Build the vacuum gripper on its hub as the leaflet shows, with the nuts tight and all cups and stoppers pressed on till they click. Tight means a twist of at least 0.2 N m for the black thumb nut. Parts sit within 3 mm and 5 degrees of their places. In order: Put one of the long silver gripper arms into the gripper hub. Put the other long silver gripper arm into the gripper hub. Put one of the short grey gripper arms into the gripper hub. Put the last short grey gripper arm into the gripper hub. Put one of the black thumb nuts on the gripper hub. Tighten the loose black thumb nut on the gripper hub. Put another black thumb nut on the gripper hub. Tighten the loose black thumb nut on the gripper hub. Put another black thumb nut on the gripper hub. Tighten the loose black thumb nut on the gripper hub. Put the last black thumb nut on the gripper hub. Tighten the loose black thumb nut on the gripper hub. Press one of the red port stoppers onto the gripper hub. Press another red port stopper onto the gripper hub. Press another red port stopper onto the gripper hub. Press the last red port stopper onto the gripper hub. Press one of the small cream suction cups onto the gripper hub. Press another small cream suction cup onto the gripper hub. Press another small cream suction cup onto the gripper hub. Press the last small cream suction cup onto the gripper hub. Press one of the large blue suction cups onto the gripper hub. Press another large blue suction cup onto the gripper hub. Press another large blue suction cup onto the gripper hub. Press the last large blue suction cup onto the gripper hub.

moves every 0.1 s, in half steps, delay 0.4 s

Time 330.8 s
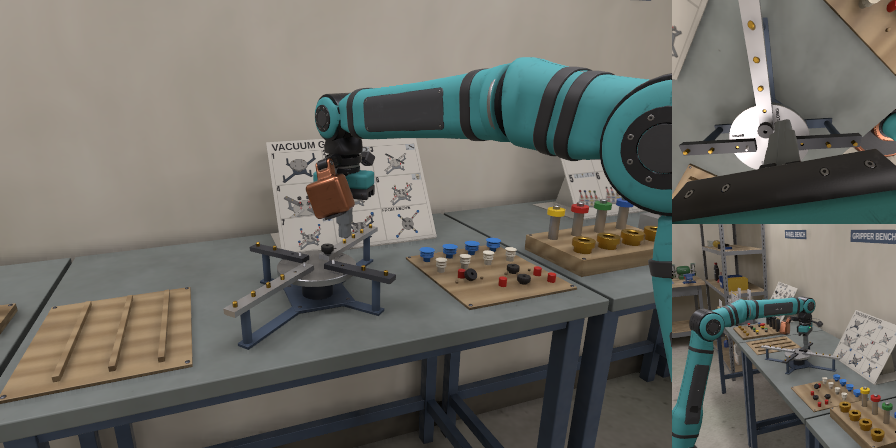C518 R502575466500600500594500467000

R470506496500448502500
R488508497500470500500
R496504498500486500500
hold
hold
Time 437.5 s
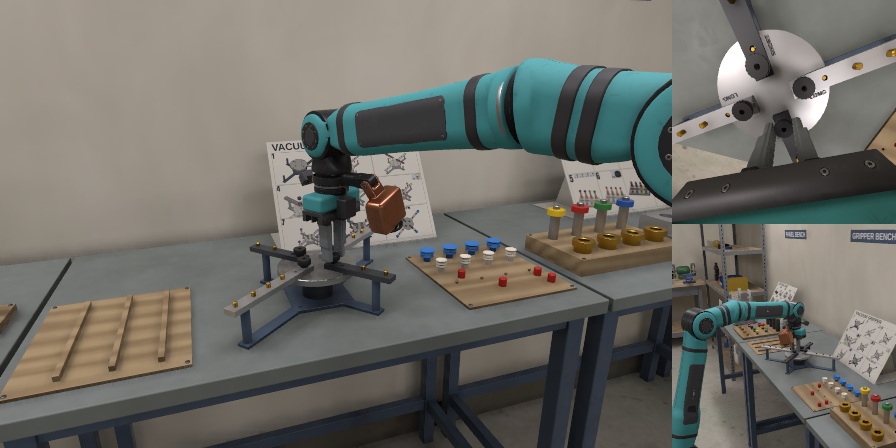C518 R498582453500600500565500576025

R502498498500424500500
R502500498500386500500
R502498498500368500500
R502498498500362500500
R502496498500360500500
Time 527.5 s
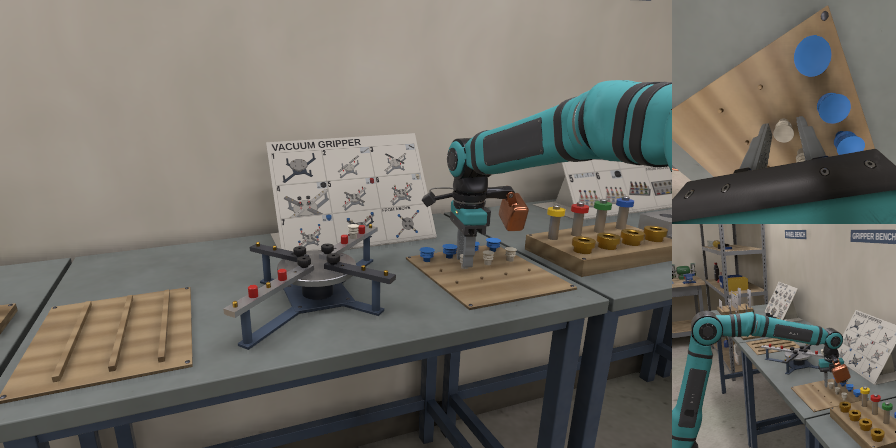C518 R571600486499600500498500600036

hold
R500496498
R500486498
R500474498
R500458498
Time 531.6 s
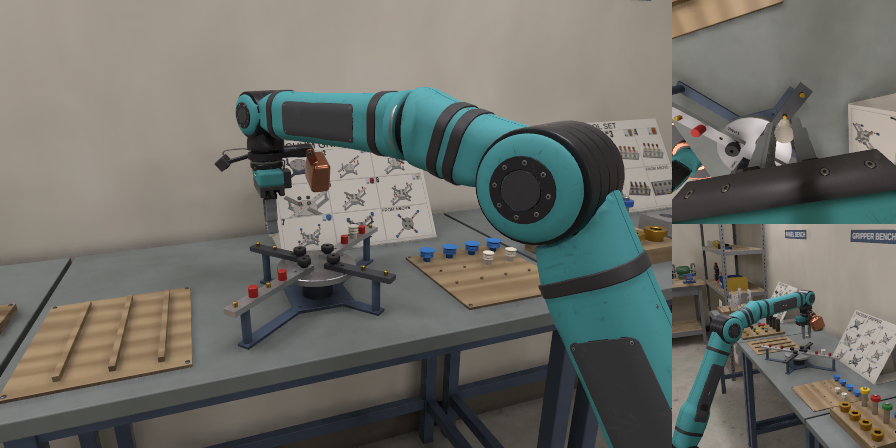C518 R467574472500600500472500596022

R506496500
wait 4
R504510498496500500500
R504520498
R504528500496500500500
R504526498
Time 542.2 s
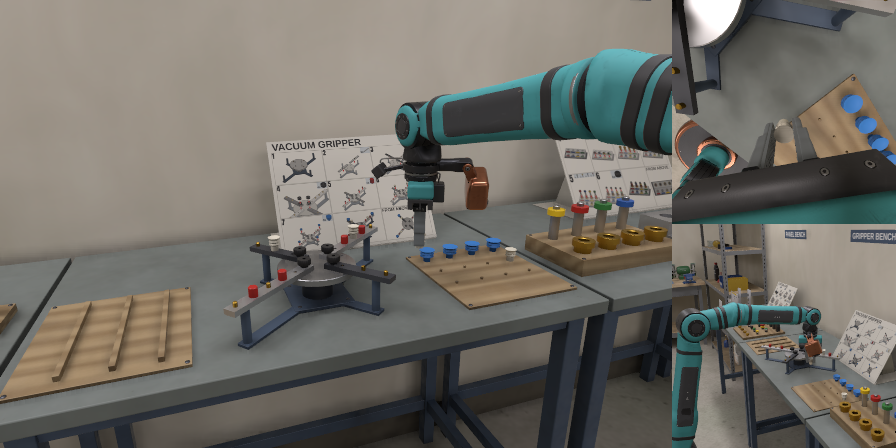C518 R539580466500600500518499598024

R362482427498484500500
R362482427498484502500
R364484427500484502500
R366482429500486502500
R372484432500486502500
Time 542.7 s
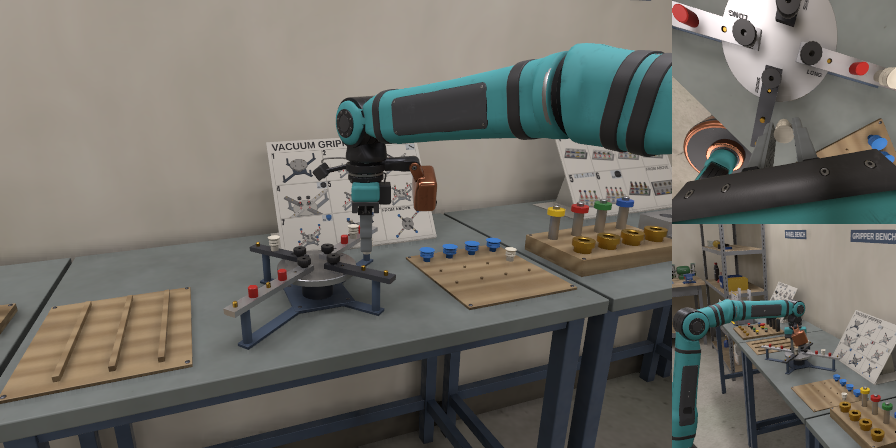C518 R511576450500600500507500600024

R386488441498486502500
R405492450498486502500
R434498464500490502500
R459508477500492502500
R483508489
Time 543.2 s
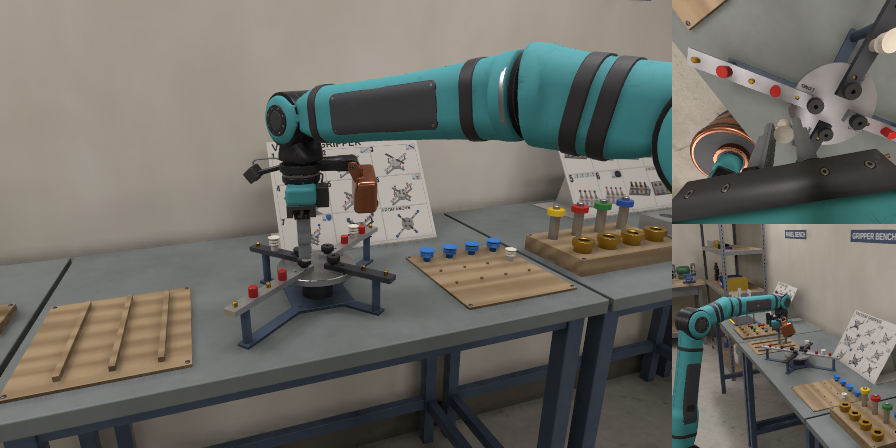C518 R484573436501600501497499600024

hold
hold
hold
hold
hold
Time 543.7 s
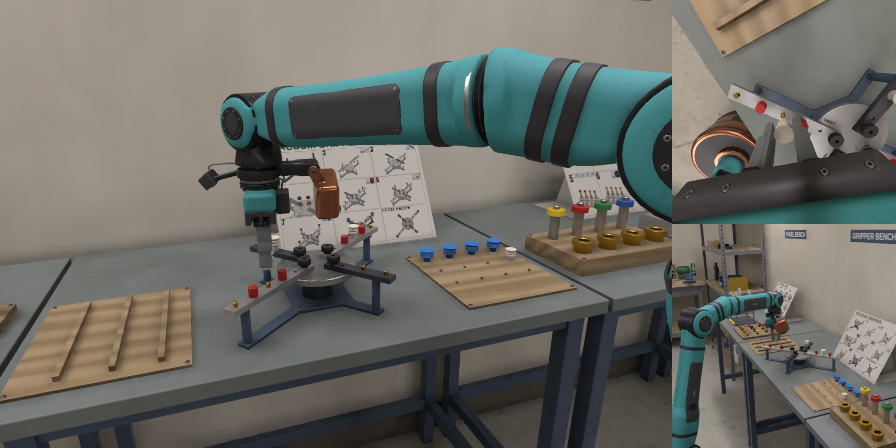C518 R470574428500600500489500599024

hold
R506496498
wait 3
R502498500
hold
R502500500
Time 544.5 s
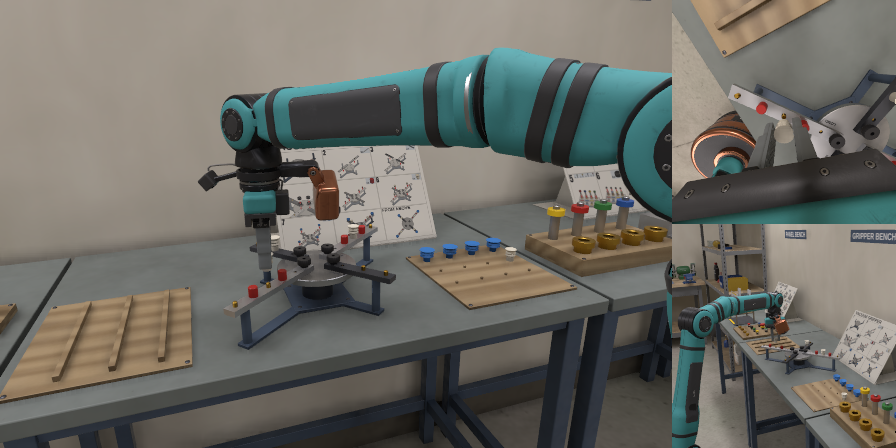C518 R470574428500600500489500599024

R502510498502500500500
R504520498504500500500
R504526498506500500500
R504526498
R502524498
R502522498
R502522500
R502520500
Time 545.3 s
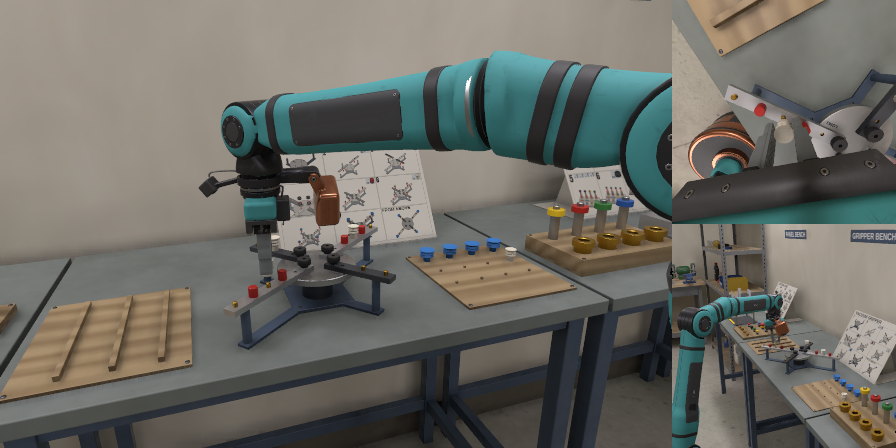C518 R470577428500600501489499599024

R502514500
hold
R502508500
hold
hold
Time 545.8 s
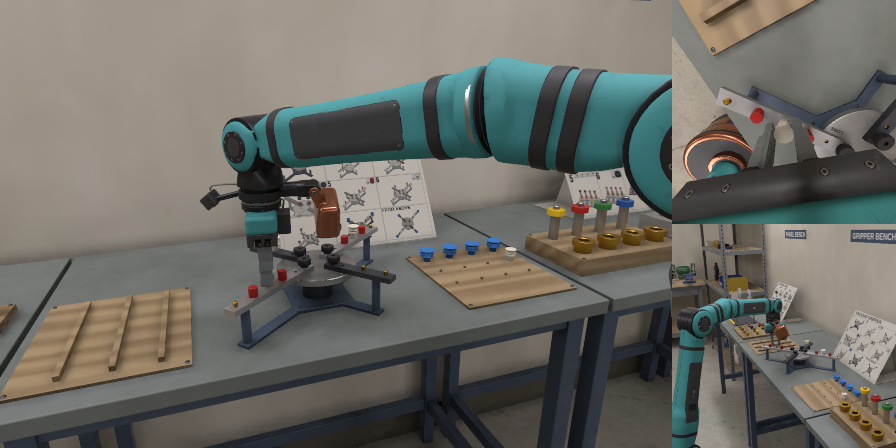C518 R470582428500600503489497599024

R502502500
R502496500
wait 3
R502496500500500500515
R502496500500500500512
hold
hold
R504486498
R504472498
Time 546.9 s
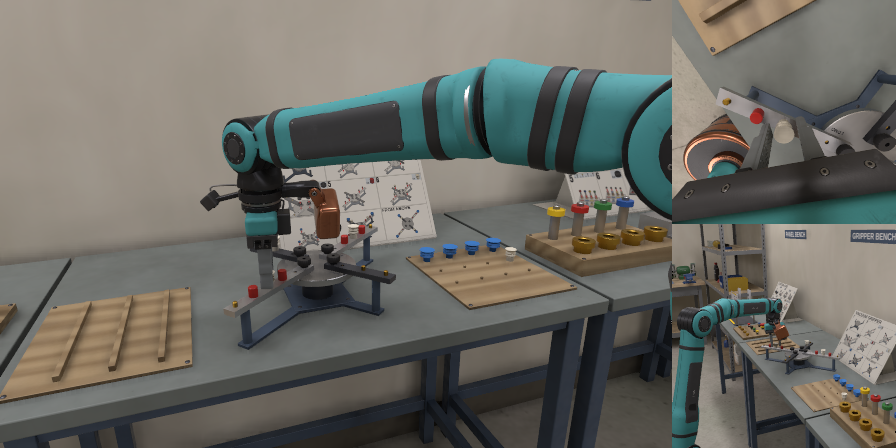C518 R470582428500600502489498599039

R506450498500502500500
R510426503500504500500
R535420516500510500500
R578432537500518500500
R617452554500524500500
R640470567500528500500
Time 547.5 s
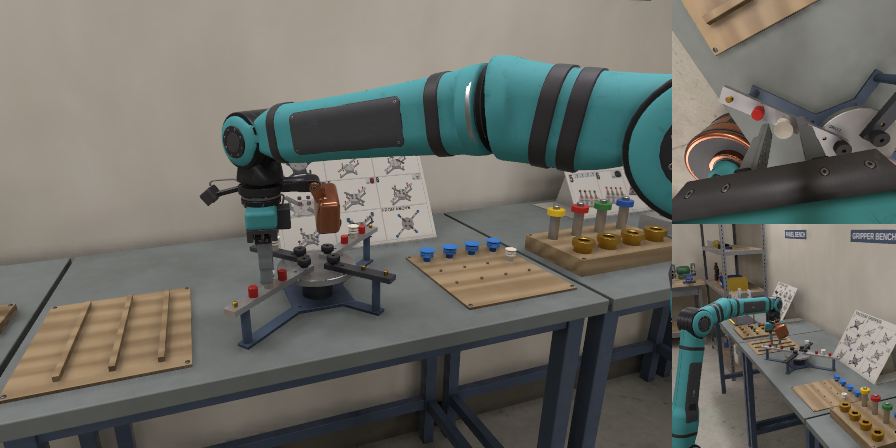C518 R471579428500600502489498599036

R648482570500528500500
R652492572498530500500
R654496572500530500500
R654496572500530500500
R654498572500530498500
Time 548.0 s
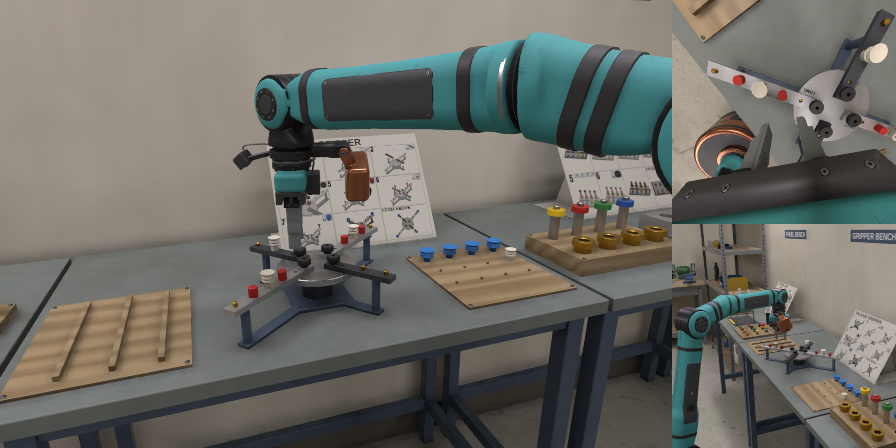C518 R486566436500600502502498600036

R654498572500530498500
R654498572500530498500
R654498572500530500500
R652498574500530500500
R652498574500530498500
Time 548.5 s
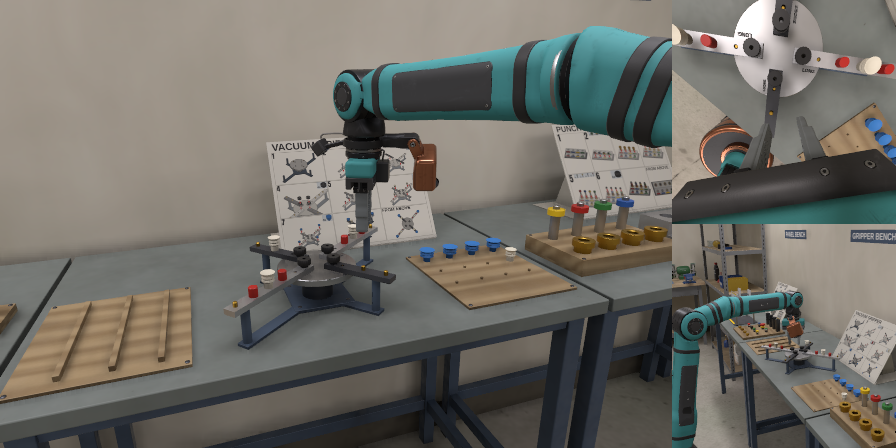C518 R516566452500600501522499597036

R652498574500532498500
R652498572500532498500
R652502572500530500500
R652508572500530500500
R650520572500530498500
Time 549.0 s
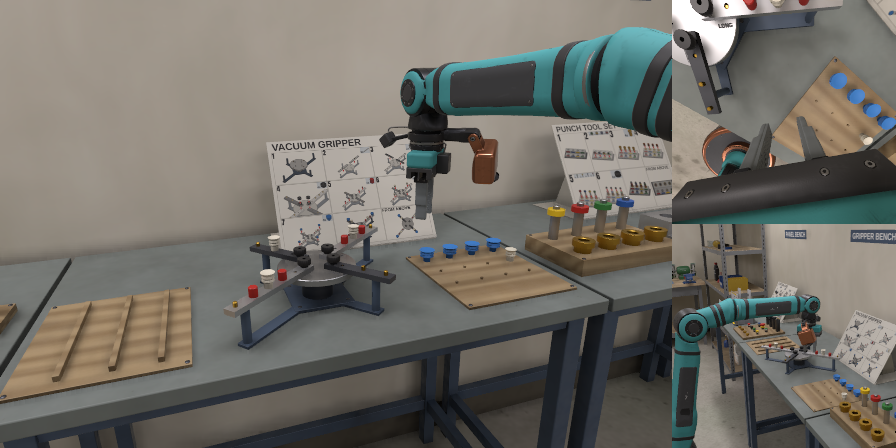C518 R546566467500600501542500591036

R646536569500530498500
R632562565500530498500
R615588555500530500500
R586602542500530500500
R556604526500528498500
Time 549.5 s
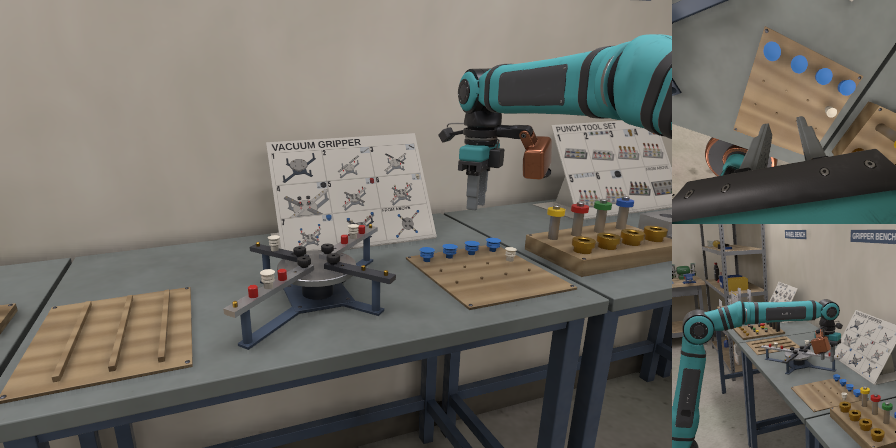C518 R577567483500600500561500579036

R529590512502524498500
R514570505502518498500
R504544500
R500522498
R498508498500502500500
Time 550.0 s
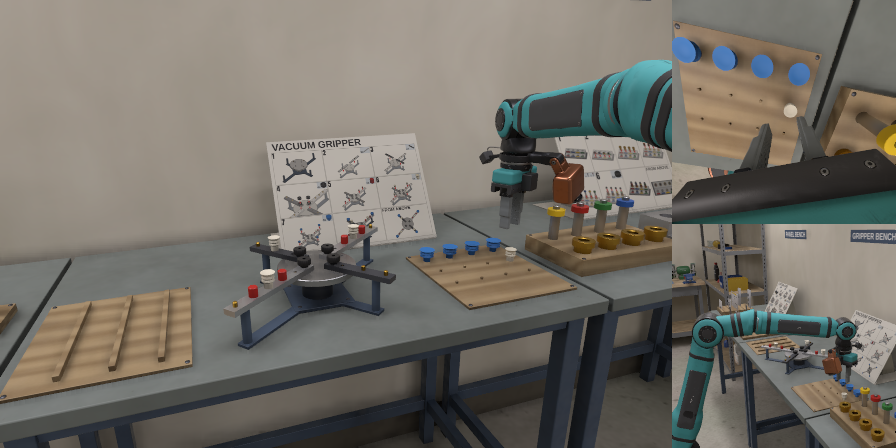C518 R599584494499600499576501565036

hold
hold
hold
hold
hold
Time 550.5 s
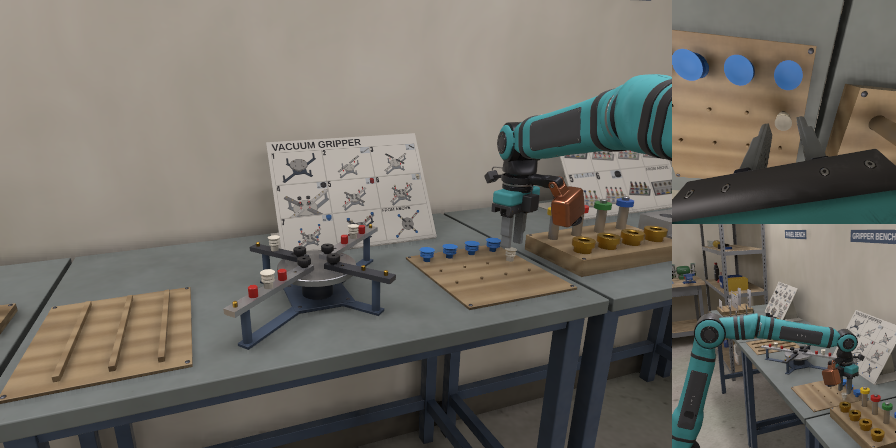C518 R601593495500600500581500559036

hold
R496496496
hold
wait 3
R500510498
R500522498
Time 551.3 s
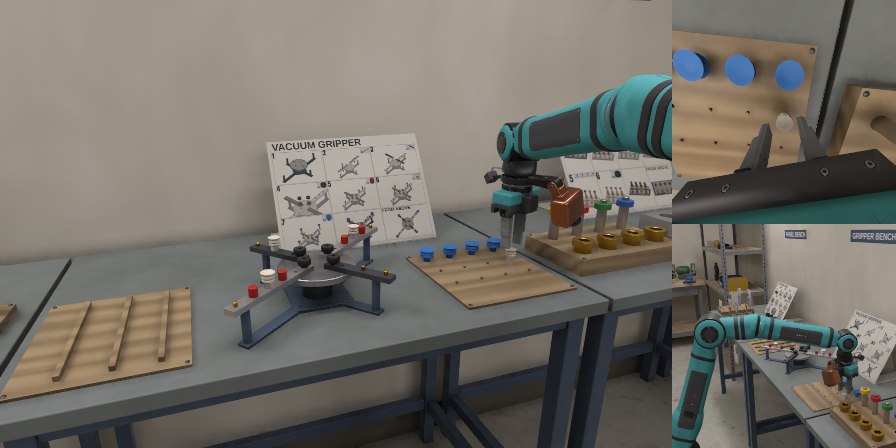C518 R600594495500600500581500558036

R500532498
R500530498
R498522498
R498514498
R498508498
hold
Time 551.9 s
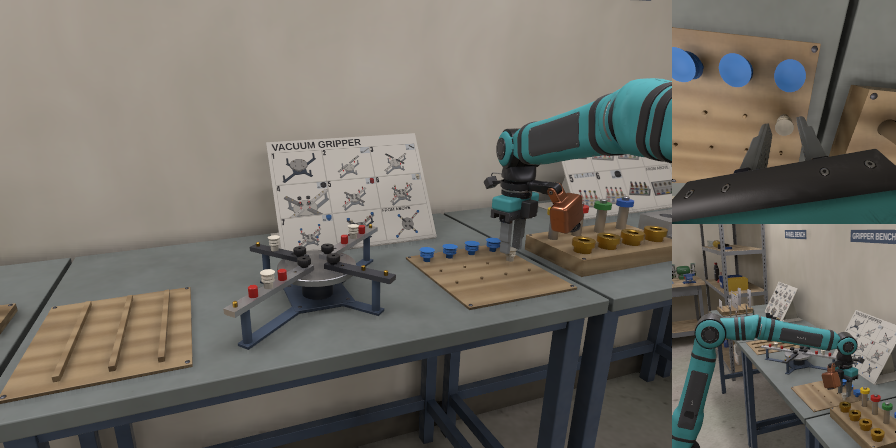C518 R600597495500600500581500558036

hold
R500496498500500498464
hold
hold
R498498498500500500500
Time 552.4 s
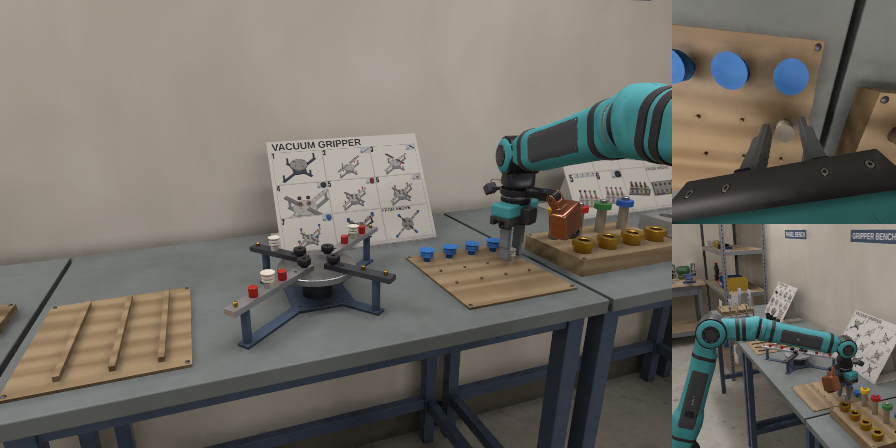C518 R600600495500600500581500558036

R498496498
R498486498
R500474498
R500458498
R500450498
R498458498
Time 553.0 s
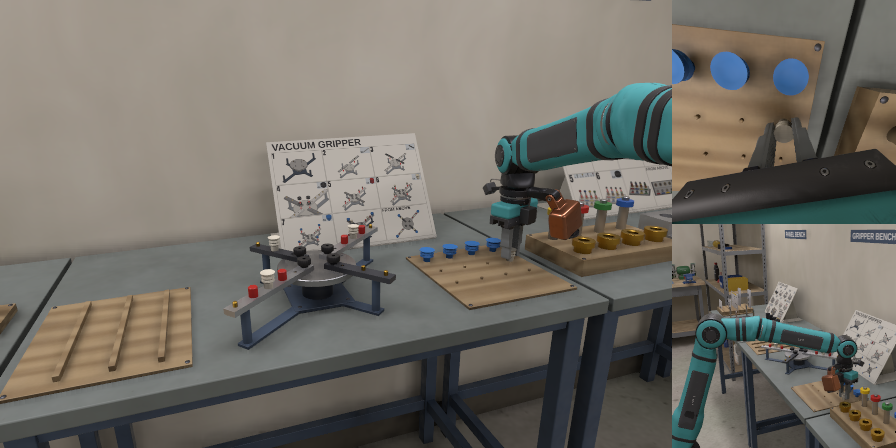C518 R600600495500600500581500558022

R498474498
hold
hold
hold
R491484491500498500500
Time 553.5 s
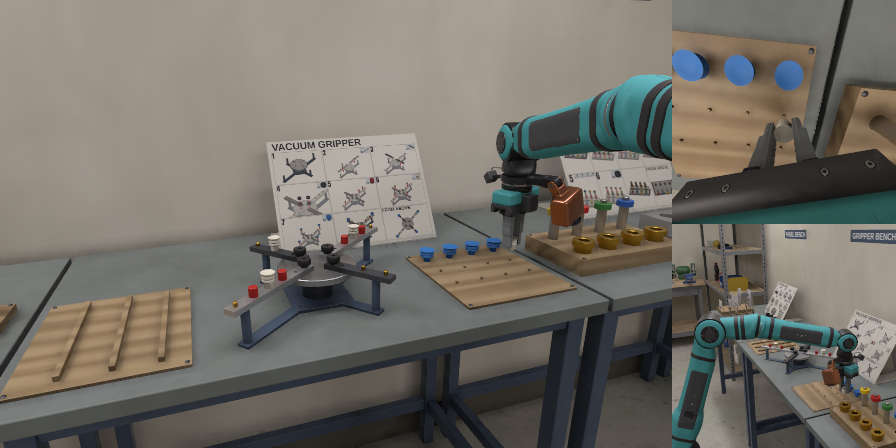C518 R600593495500600500581500558022

R479472487500496500500
R456460473500494500500
R432456462500490500500
R403458444500488500500
R380460432500488500500
R365462421500488502500
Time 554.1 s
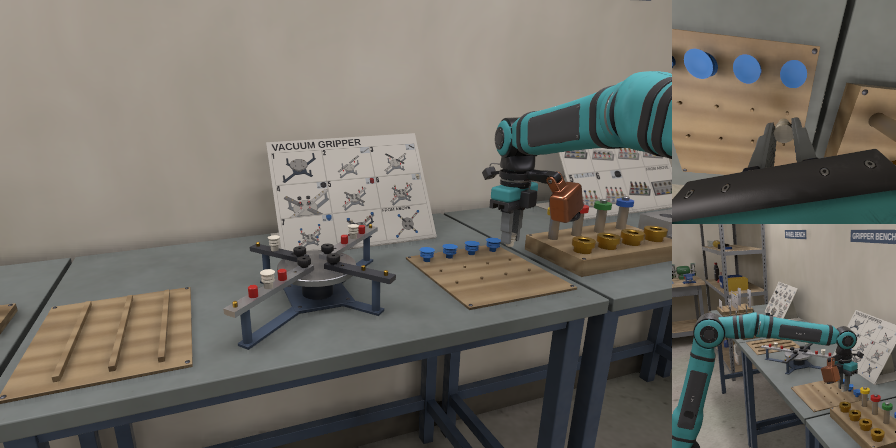C518 R598590494500600500580500559022

R357468419500488502500
R355470417500488502500
R353472416500488502500
R353474414500488502500
R353474414500486502500
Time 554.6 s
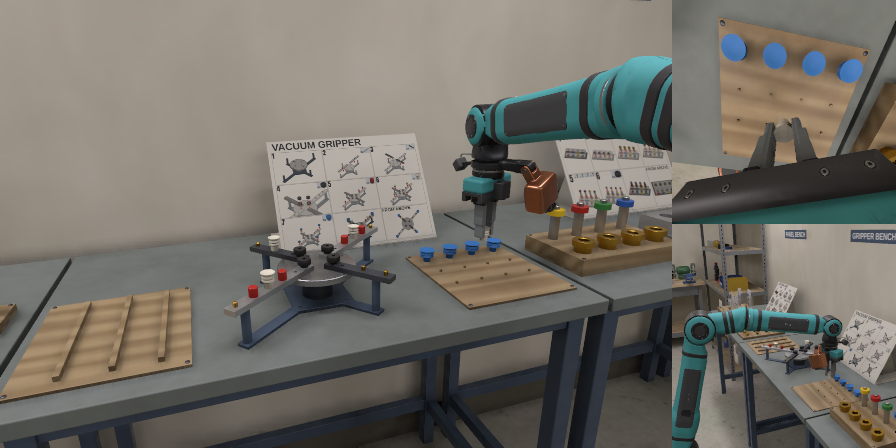C518 R577582482501600500576500566022

R353474416500486502500
R353474416500486502500
R357476419498488502500
R363478421498488502500
R378482430498488502500
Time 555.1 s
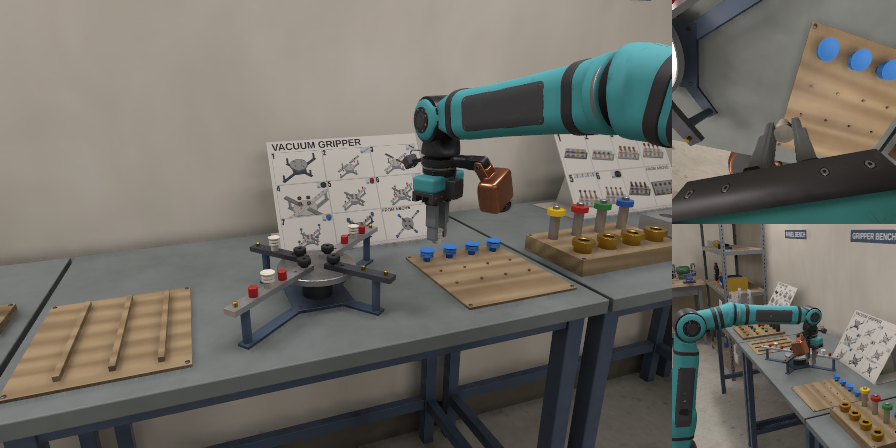C518 R548577464501600501570499572022

R398486441500490502500
R427496457500492502500
R454504473500494502500
R477508486
R492504493
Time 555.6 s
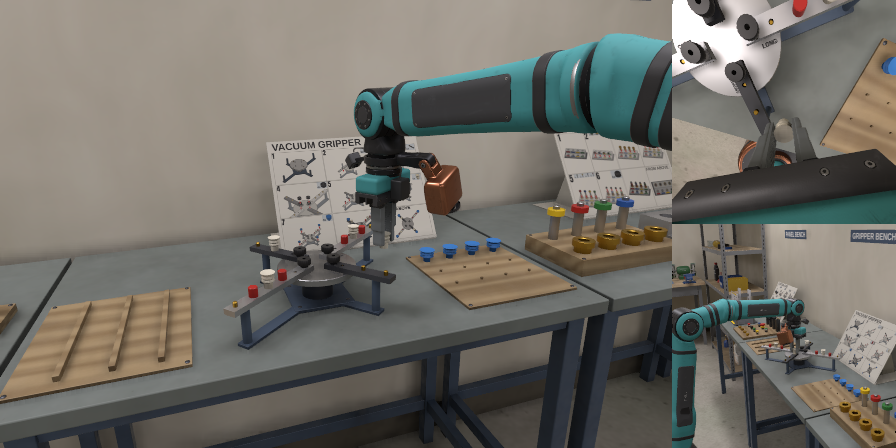C518 R520573448501600500563500578022

hold
hold
hold
hold
hold
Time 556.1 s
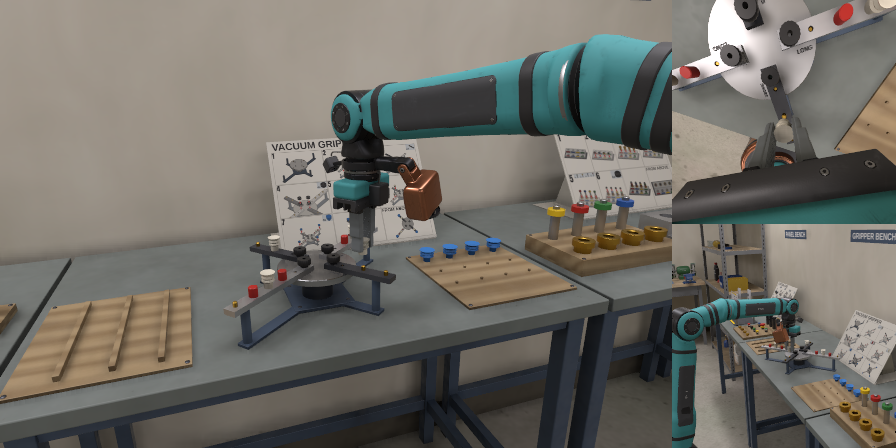C518 R512574444500600500560500580022

hold
R504498500
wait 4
R502510498
R502520496
R502528496
R502528496
R502524498
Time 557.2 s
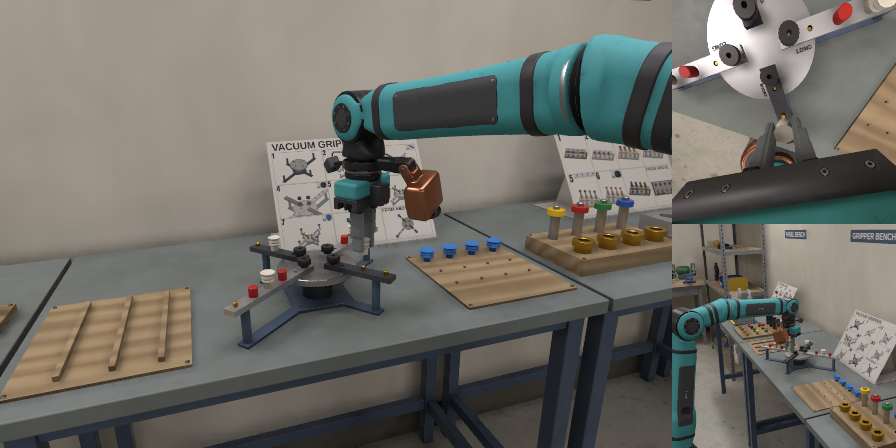C518 R512574444500600500560500580022

R502522500
R502522498
R502522498
R502516498
hold
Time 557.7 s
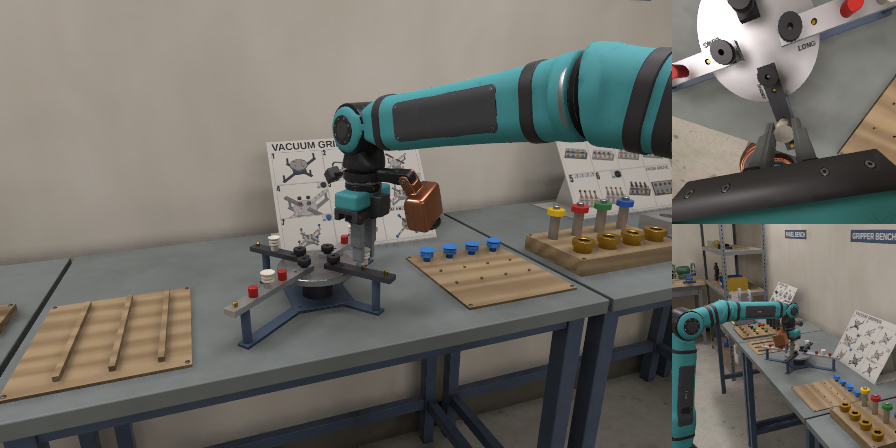C518 R512579444500600500560500580022

hold
R504502498
R504496498
hold
hold
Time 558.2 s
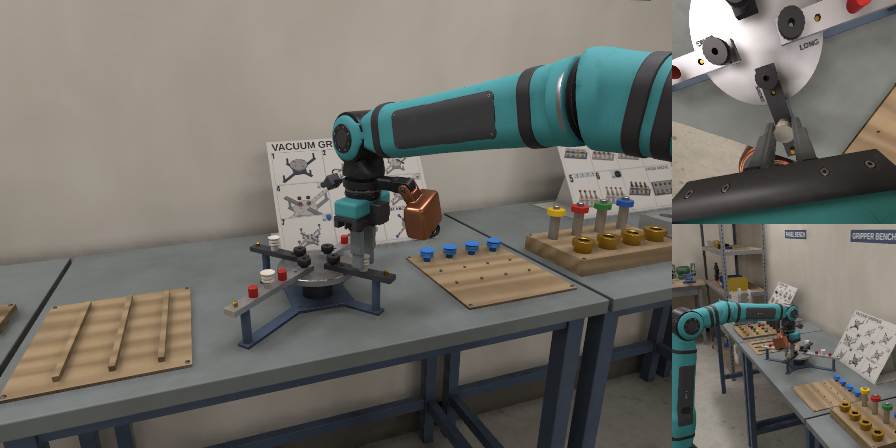C518 R512582444500600500560500580022

hold
R504496498500500500515
R504496498500500500514
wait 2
R500488500
R500474498
R502454500
R504432500
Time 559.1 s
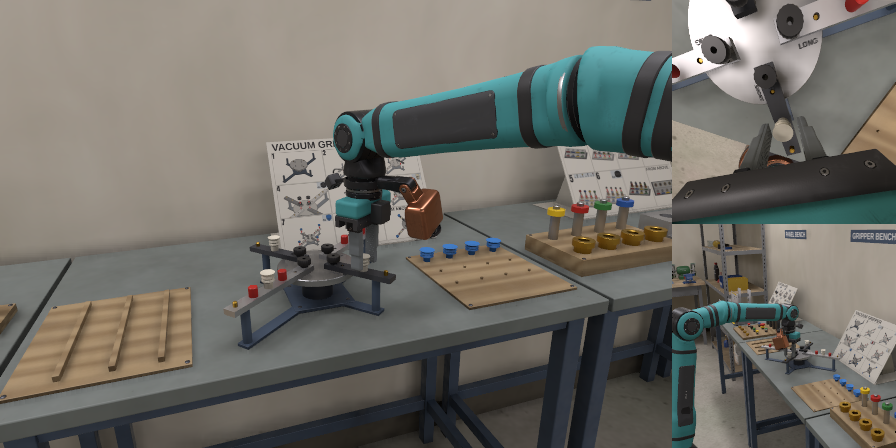C518 R513582444500600500560500580036

R519424519
R543430553500502500500
R569450587500504500509
R585468608
R593482614500504500500
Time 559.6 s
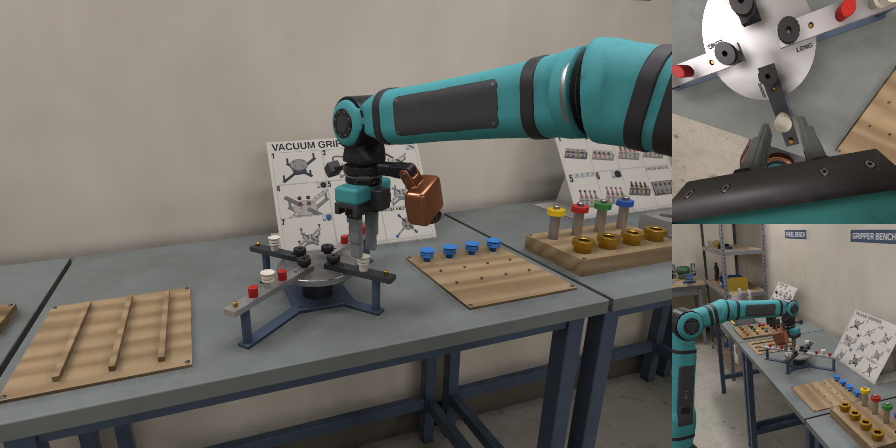C518 R513574444500600500560500580036

R595490616500504500500
R597500616500506498500
R595508618
R593524614502506498500
R589542610
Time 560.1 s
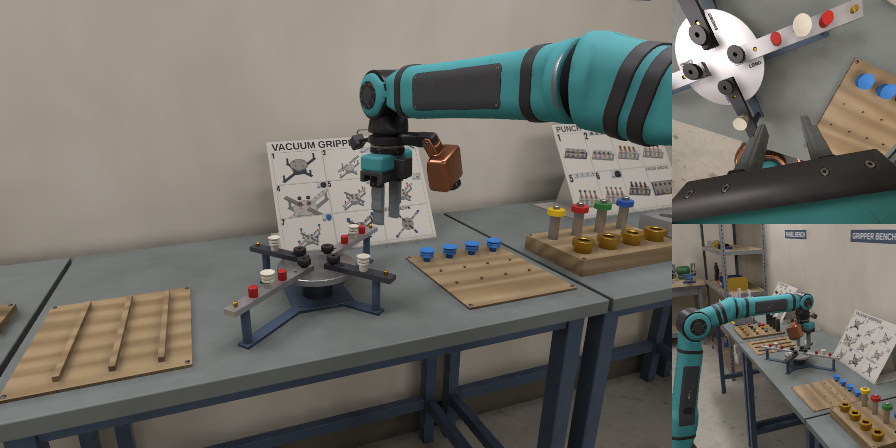C518 R526566463500600500562501578045

R580566597502506500500
R567590580
R548602559500504500500
R530600536500504498500
R517584517
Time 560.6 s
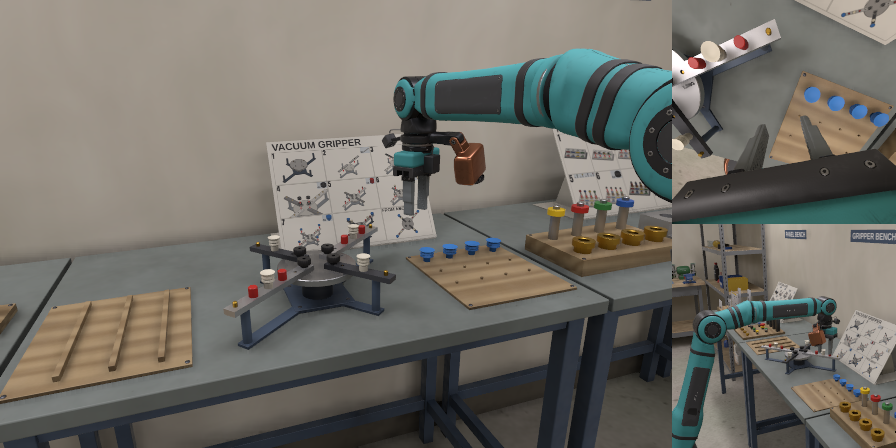C518 R545570487500600500565500576045

R508564507502504498500
R504540500502502500500
hold
hold
hold
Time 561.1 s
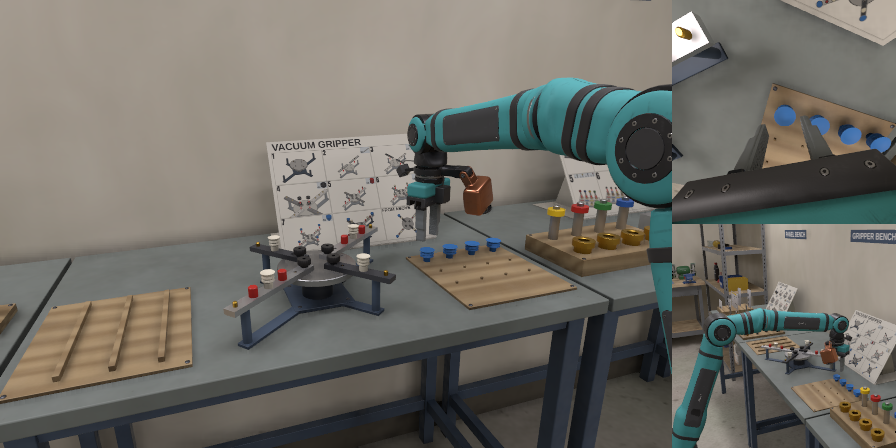C518 R552590497500600499567500575045

hold
R498498498
hold
R498498498
R496498498
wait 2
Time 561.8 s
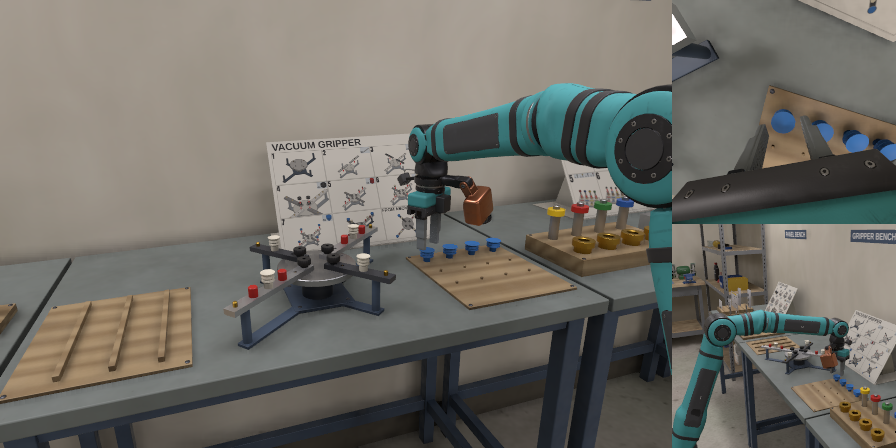C518 R553594497500600500567500574045

hold
hold
R502510498
R502524498
R502532498
R502530498
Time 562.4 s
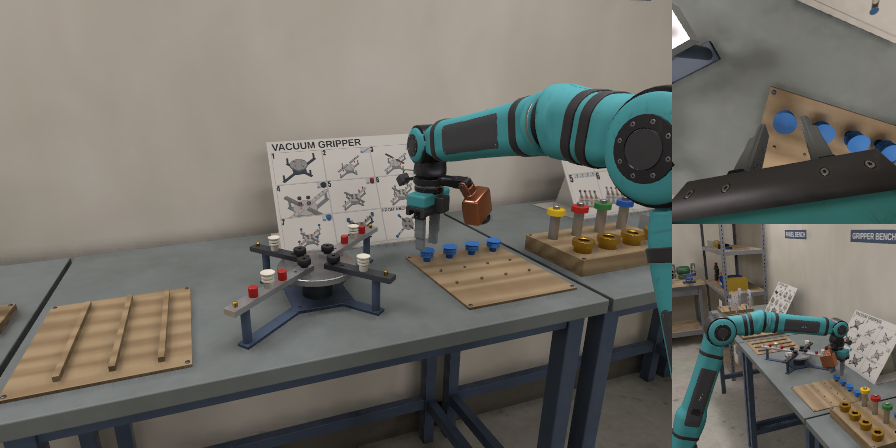C518 R552594497500600500567500574045

R500522498
R500514498
hold
R500502498
hold
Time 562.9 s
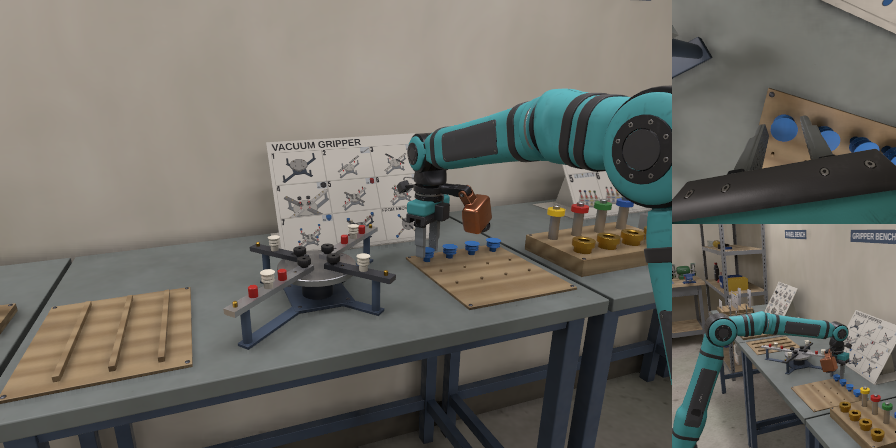C518 R553599497500600500567500574045

R500498498500500500460
R500498498500500500460
R500496498500500500460
R500498498500500500490
R500492498500500500490
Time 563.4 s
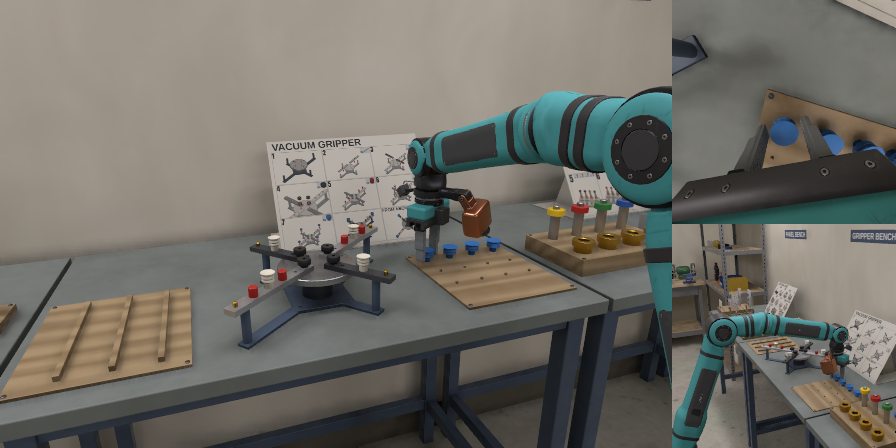C518 R552600497500600500567500574045

R500482498500500500490
R500466498
R500450498
R500452498
R500466498
hold
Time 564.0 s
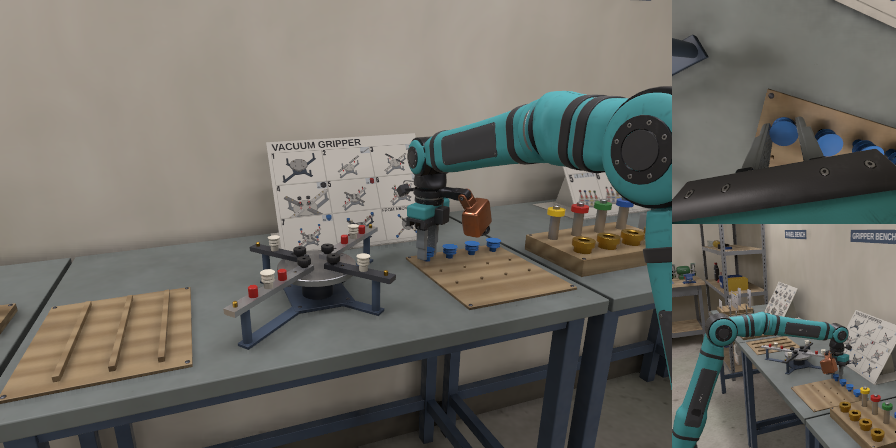C518 R552600497500600500567500574033

hold
hold
hold
hold
R502496498
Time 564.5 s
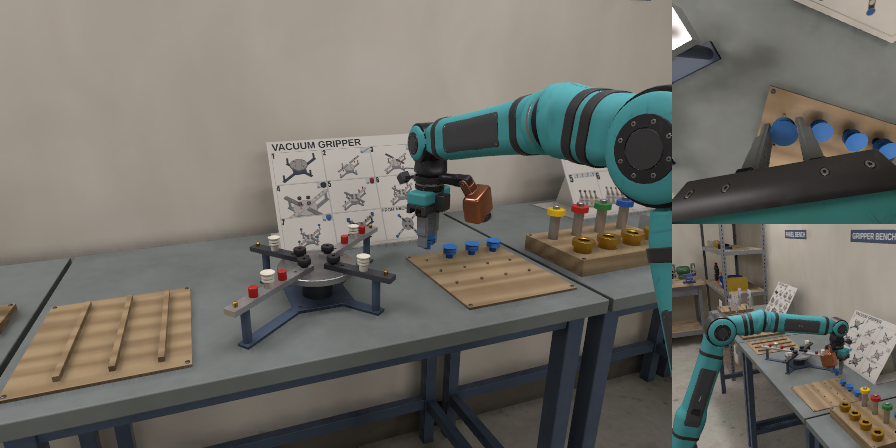C518 R552593497500600500567500574033

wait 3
R496484498500494500500
R490472499500486500500
R474456504500472500500
R455446511500460500500
R429438517500450500500
R408436524502444500500
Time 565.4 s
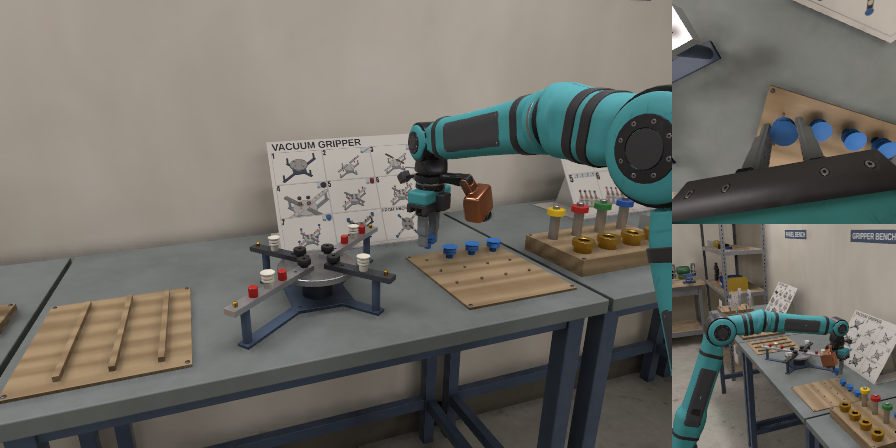C518 R553592497500600500567500574033

R392440527502440500500
R390444527500440500500
R400454524500444502500
R415464521500450502500
R441480514500462502500
